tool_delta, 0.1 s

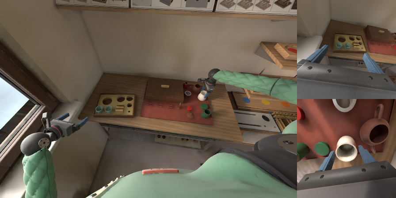R 486 789 674, 0 100 0, 2 0 100, 73. L -398 580 320, 19 50 84, 98 0 -22, 110. Base. Head -13 52. Camera 867, 0 79 61, 100 0 0

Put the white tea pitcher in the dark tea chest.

R500500500500500500494 L500500500500500500500 E501500
